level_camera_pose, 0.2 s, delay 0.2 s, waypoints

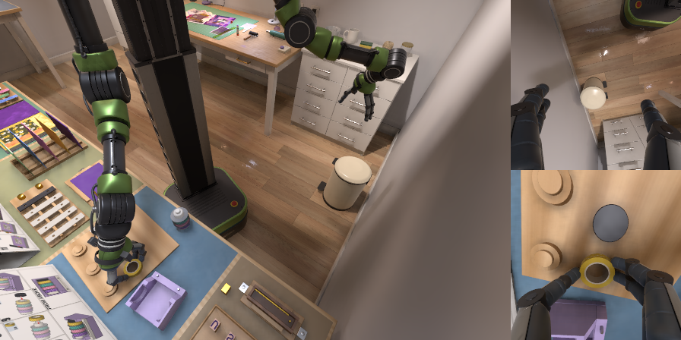R -345 735 236, 0 100 0, 31 0 95, 42, tips 0 -29 145, 12 29 146, -12 31 146. L 448 593 867, 0 100 0, -59 0 81, 126, tips 0 75 145, 12 -74 147, -12 -74 147. Base. Camera 761, 2 76 65, 100 -3 0
R414684309500600500531500595042t500500500i500500500m500500500 L612648467500600500441500581126t500500500i500500500m500500500 B500500500

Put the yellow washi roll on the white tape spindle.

R413682309500600500531500595027t500511498i500490498m500488498
